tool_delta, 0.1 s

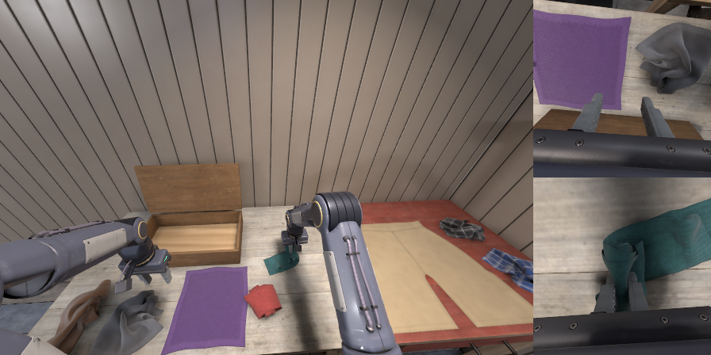R 126 755 504, 4 100 1, -99 4 -10, 14. L -338 575 282, 1 100 0, -100 1 -7, 51. Base. Camera 796, 0 56 83, 100 0 0

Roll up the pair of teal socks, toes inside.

R502511489516499494493 L500500500 B500500500
